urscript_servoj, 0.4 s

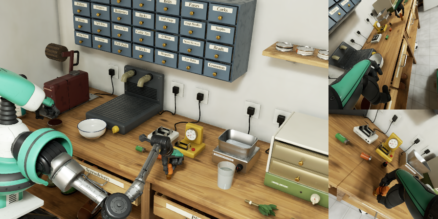R joints 17 60 9 105 58 -77 9, 517 -436 51, 0 0 -100, 100 0 0, 24, tips 15 26 124, 23 64 125, 7 66 125, -10 42 57, -22 41 52. L joints 110 84 -84 135 98 -64 7, 400 190 152, 0 0 -100, -71 71 0, 20, tips 17 -22 107, 17 -71 108, 6 -43 74, -10 -40 66, -21 -39 59. Torso joints 212. Camera -702 -1159 1018, 76 48 -43, 54 -84 3
servoj([0.2980, 1.0444, 0.1606, 1.8406, 1.0076, -1.3358, 0.1584]) # right
rq_move(192) # right
set_thumb([0.015, 0.026, 0.124]) # right
set_index([0.023, 0.064, 0.125]) # right
set_middle([0.007, 0.066, 0.125]) # right
set_ring([-0.010, 0.042, 0.057]) # right
set_little([-0.022, 0.041, 0.052]) # right
servoj([1.9127, 1.4698, -1.4668, 2.3522, 1.7035, -1.1141, 0.1255]) # left
rq_move(203) # left
set_thumb([0.017, -0.022, 0.107]) # left
set_index([0.017, -0.071, 0.108]) # left
set_middle([0.006, -0.043, 0.074]) # left
set_ring([-0.010, -0.040, 0.066]) # left
set_little([-0.021, -0.039, 0.059]) # left
set_torso([0.212])

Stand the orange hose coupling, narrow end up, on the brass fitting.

servoj([0.2962, 1.0437, 0.1609, 1.8416, 1.0067, -1.3351, 0.1591]) # right
rq_move(188) # right
set_thumb([0.015, 0.025, 0.124]) # right
set_index([0.023, 0.065, 0.125]) # right
set_middle([0.007, 0.067, 0.125]) # right
set_ring([-0.010, 0.043, 0.057]) # right
set_little([-0.021, 0.041, 0.052]) # right
rq_move(204) # left
set_index([0.017, -0.070, 0.108]) # left
set_ring([-0.010, -0.041, 0.066]) # left
set_little([-0.021, -0.040, 0.059]) # left
